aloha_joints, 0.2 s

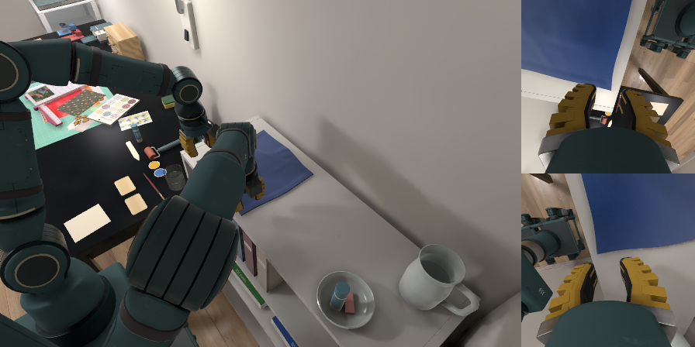R joints -23 36 13 97 -30 61 -36, 502 58 67, 5 -1 -100, 100 -3 5, 35. L joints 3 14 0 107 -24 58 -79, 499 273 85, 5 0 -100, -100 -4 -5, 35. Torso joints 149. Camera 250 -358 689, 39 55 -74, 80 -60 -2
[0.060, 0.237, 0.006, 1.866, -0.417, 1.008, -1.374, 0.41, -0.409, 0.633, 0.234, 1.689, -0.530, 1.069, -0.628, 0.40, 0.149]

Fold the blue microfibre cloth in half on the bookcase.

[0.091, 0.275, 0.000, 1.887, -0.427, 0.936, -1.435, 0.39, -0.436, 0.686, 0.232, 1.670, -0.538, 1.047, -0.598, 0.39, 0.149]
